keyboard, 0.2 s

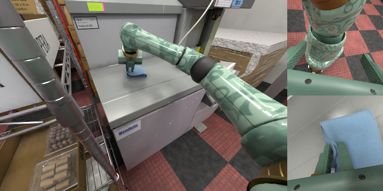R -76 239 524, -14 86 49, 99 8 15, 15. L -284 249 -303, 84 53 5, 12 -9 -99, 110. Camera 1124, 0 63 78, 100 0 0

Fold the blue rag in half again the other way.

R> a2 k1 j7 z5
